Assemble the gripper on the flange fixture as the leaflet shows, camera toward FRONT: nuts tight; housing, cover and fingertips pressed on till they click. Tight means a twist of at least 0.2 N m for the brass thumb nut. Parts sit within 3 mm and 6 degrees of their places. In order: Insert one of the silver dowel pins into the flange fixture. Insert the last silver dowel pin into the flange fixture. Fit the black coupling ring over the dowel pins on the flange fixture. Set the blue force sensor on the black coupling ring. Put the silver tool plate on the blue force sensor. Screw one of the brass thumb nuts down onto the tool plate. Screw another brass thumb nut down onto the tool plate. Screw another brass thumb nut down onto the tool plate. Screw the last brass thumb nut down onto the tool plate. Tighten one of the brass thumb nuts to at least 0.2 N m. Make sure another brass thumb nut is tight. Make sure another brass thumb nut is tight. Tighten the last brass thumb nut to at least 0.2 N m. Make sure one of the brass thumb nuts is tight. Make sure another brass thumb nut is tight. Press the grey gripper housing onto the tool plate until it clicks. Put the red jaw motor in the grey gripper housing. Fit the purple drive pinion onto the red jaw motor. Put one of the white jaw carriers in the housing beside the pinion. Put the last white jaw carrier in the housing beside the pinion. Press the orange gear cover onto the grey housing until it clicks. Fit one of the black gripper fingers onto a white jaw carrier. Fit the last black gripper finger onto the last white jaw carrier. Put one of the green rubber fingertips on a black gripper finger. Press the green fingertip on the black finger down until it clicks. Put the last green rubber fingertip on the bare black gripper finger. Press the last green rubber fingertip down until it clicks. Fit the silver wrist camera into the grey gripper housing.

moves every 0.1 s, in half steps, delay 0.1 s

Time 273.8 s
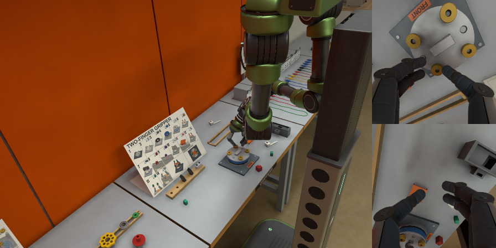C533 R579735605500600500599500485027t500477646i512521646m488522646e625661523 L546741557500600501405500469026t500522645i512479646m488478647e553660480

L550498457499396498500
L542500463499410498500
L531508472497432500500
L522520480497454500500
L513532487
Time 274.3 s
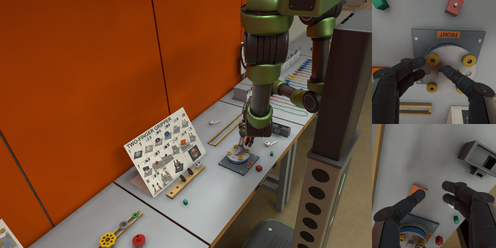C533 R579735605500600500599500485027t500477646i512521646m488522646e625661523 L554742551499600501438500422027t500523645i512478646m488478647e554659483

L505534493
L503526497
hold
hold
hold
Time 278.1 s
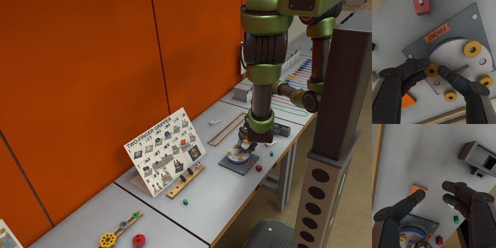C533 R579735605500600500599500485027t500477646i512521646m488522646e625661523 L554747550500600501403501475013t500514644i512486645m488483646e554661475

L500498497500496500500
hold
hold
hold
Lt500478489i500518492m500521491
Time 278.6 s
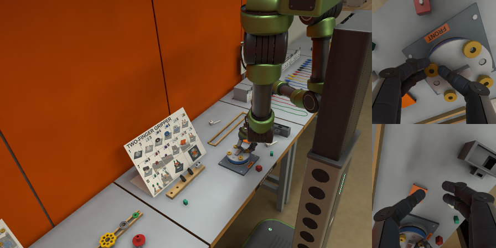C533 R579735605500600500599500485027t500477646i512521646m488522646e625661523 L554747550501600501404501473013t500514644i512485646m488483646e554661475

Lt500491497i500507498m500508498
Lt500501500i500499500m500499500
Lt500502500i500498500m500498500
L500500497t500503500i500498500m500497500
Li500498500m500498500
Lt500502500m500498500
Li500498499
hold
Lm500501500
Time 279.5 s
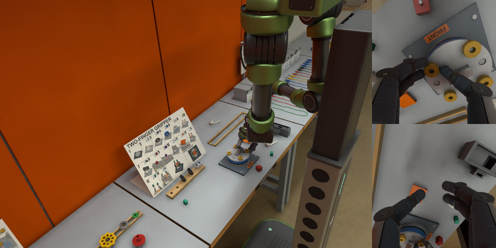C533 R579735605500600500599500485027t500477646i512521646m488522646e625661523 L554747550500600500403501474023t500519644i512480646m488479647e554661475

Lt500501500i500499501
Lt500502501i500498501
Lt500503501m500500499
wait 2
L500482497
L500468497m500500501
L499460498498490501500
L497466497498478501500
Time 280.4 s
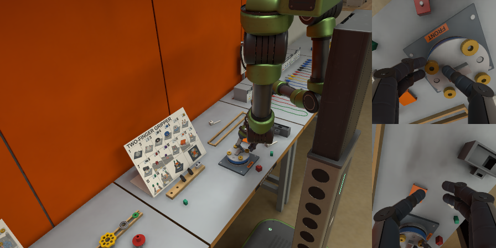C533 R579735605500600500599500485027t500477646i512521646m488522646e625661523 L554743550500600500404500474026t500522645i512479646m488478647e554661474

L490478498498450501500
L485488497500426500500t500501500
L479494496502400499500
L476498496506386498500
L473498496513378494500
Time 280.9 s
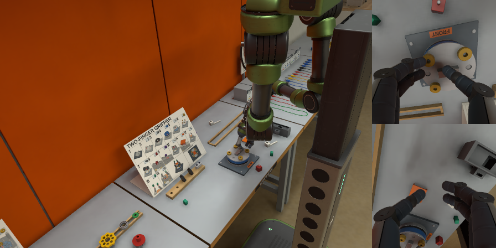C533 R579735605500600500599500485027t500477646i512521646m488522646e625661523 L551741550500600502429501430027t500523645i512479646m488478647e553660479

L472498494522376492500
L472498491521374491500
L472498491515374490500
L473498496502374490500
L472500497491374489500
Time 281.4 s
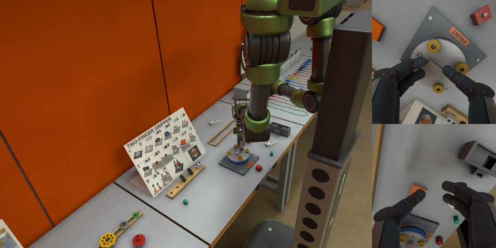C533 R579735605500600500599500485027t500477646i512521646m488522646e625661523 L546741550499599513507513401027t500523645i512479646m488478647e549660476

L472498500481374489500
L472500500477374490500
L474498500482374491500
L473498496489374493500
L475498494496374498500
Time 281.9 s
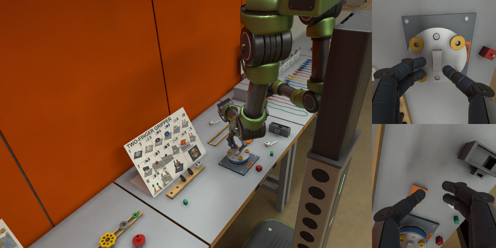C533 R579735605500600500599500485027t500477646i512521646m488522646e625661523 L540741550499600501581501441027t500523645i512479646m488478647e544660479

L474498493499374498500
L475498494500372500500
L473498496502372499500
L473498496502374499500
L475500497503378500500
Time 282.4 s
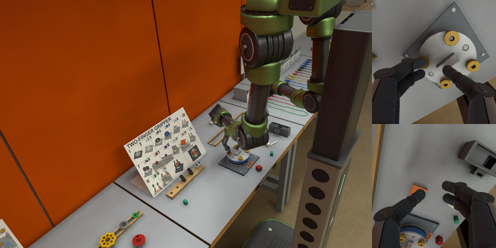C533 R579735605500600500599500485027t500477646i512521646m488522646e625661523 L534740549500600499597500525027t500523645i512479646m488478647e545662467

L478500495501388502500
L482500497501402502500
L486506496501426502500
L490516498503450500500
L495530497501472502500
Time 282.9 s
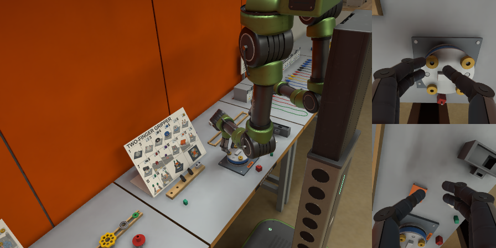C533 R579735605500600500599500485027t500477646i512521646m488522646e625661523 L531741549500600499564500577027t500523645i512479646m488478647e549663458

L497536500
L500528500
L502516499
hold
hold
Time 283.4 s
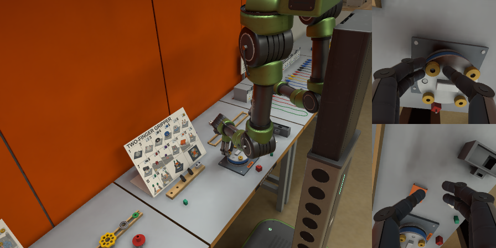C533 R579735605500600500599500485027t500477646i512521646m488522646e625661523 L530746549500600500559501581027t500523645i512479646m488478647e548663458

hold
hold
Lt500495500i500504500m500506499
hold
Lm500506500
Lt500495500i500504500m500505500
